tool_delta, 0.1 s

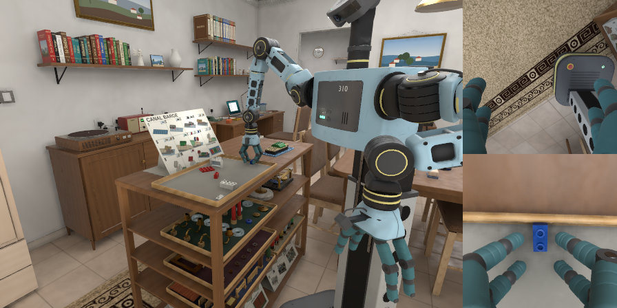R 93 390 1254, 0 100 0, 86 0 -52, 32, tips 18 -24 131, 19 24 131, -19 24 131, -19 -24 131. L 264 352 425, 0 100 0, -31 0 95, 112, tips 19 66 131, 19 -66 131, -19 -66 131, -19 66 131. Base. Camera 421, 0 27 96, 100 2 0

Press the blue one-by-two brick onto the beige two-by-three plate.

R500500507500500500499t500500500i500500500m500500500r500500500 L500500500 B500500500
